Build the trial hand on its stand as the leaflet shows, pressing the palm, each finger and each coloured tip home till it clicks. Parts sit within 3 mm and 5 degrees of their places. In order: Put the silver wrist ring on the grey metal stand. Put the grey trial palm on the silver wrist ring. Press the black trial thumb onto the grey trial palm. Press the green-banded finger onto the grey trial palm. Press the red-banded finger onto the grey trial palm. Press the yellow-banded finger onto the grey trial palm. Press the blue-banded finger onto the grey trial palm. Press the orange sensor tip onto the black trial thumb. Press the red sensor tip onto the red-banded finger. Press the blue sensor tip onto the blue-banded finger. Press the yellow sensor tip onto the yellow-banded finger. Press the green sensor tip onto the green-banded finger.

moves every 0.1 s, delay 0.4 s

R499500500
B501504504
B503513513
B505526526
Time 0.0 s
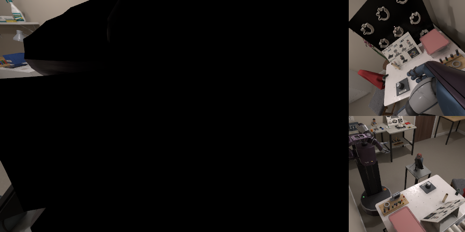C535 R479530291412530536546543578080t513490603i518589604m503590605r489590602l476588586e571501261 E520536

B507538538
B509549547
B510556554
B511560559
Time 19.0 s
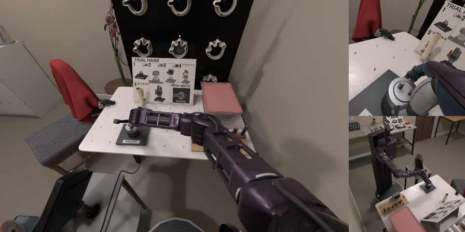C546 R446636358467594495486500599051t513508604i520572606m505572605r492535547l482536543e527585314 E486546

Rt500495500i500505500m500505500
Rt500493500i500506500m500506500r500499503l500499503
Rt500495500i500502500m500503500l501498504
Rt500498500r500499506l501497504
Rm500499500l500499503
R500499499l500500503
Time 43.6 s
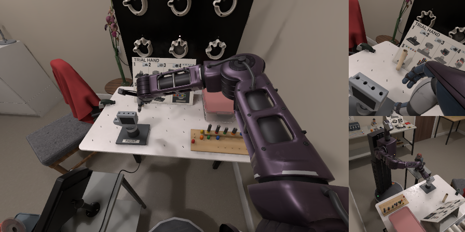C546 R469601360468595499494499600036t513515604i520564605m505564605r492534555l482532550e551542319 E486546

R554507499500492498500
R555508499500492498500
R554509499500492498500
R553509499501492498500
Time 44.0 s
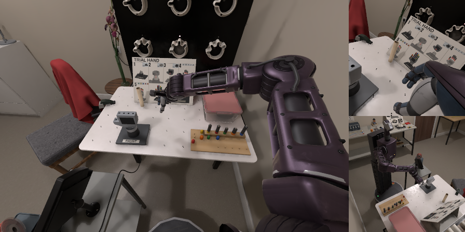C546 R493603360472596495482500598036t513515604i520564605m505564605r492534555l482532550e572542313 E486546

R554510499501491497500
R554511498500491497500
R553511498500492498500
R553512498501492498500
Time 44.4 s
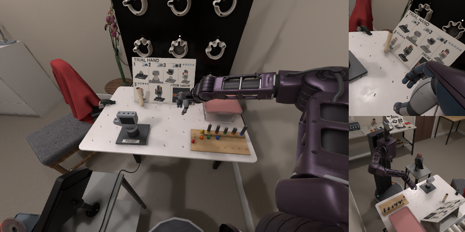C546 R516607361475596492471500596036t513515604i520564605m505564605r492534555l482532550e589545304 E486546

R554513499501491498500
R553515499501491497500
R553516499501491497500
R552516498501491498500
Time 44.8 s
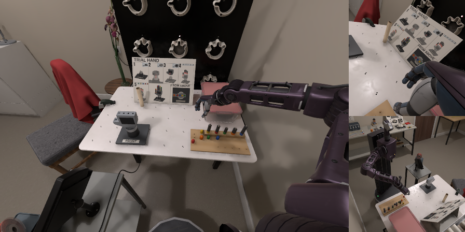C546 R539612361478597490460500591036t513515604i520564605m505564605r492534555l482532550e600550293 E486546

R552518497502491498500
R551521497502492498500
R543523497501493498500
R531524496501495498500
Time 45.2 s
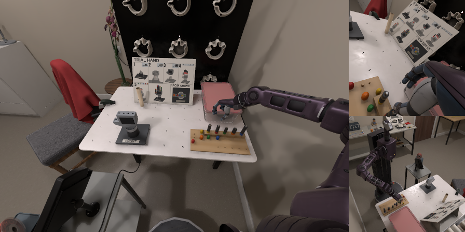C546 R562618361482598489449500586036t513515604i520564605m505564605r492534555l482532550e605556287 E486546

R518519496
R507509498500499499500
R501502499
hold
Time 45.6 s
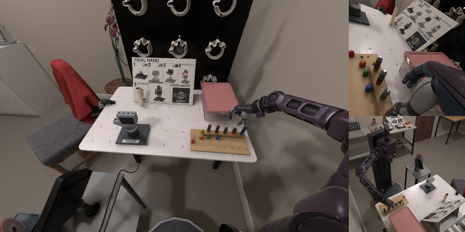C546 R581627360485598489440499580036t513515604i520564605m505564605r492534555l482532550e606561286 E486546

hold
R496510497t500505500i500496500m500495500
R493520495
R492520495i500495500m500495500
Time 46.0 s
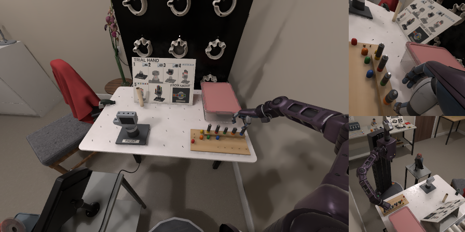C546 R585631360486598490439500579036t513515604i520564605m505564605r492534555l482532550e605562287 E486546

R495513496t500504500i500496500m500495500
R497507497t500504500i500496500m500495500
Ri500496500m500495500
Rt500504500i500496500m500495500
